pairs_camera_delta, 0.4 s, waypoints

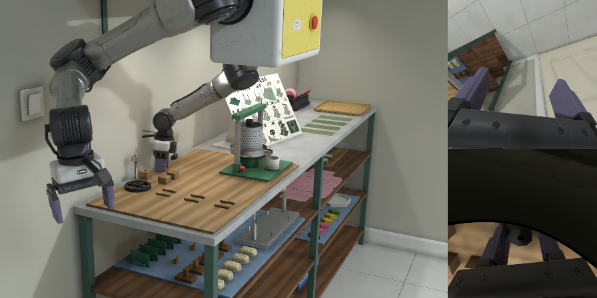R -225 62 2091, -10 95 28, 7 -28 96, 45. L -281 118 1156, 5 94 34, -86 21 -46, 94. Base. Camera 668, 2 -96 -28

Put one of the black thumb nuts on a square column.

R: position x=+0 y=+0 z=+0 rotation rx=-0.1 ry=-0.1 rz=+0.5 grip=-24 | L: position x=+0 y=+0 z=+0 rotation rx=+0.1 ry=-0.3 rz=-0.1 | base forward=+0 left=+0 turn_left=+0.0
